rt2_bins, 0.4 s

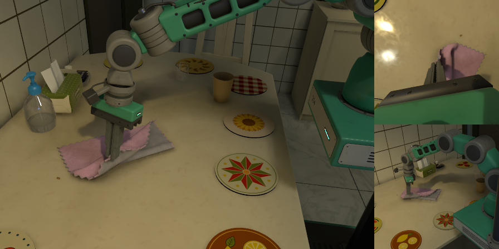R 690 169 835, 13 11 -99, 95 -31 9, 4. Camera 454 792 1357, 7 -83 -55, -99 -12 5

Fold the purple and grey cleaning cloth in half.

0 155 110 156 155 109 87 253
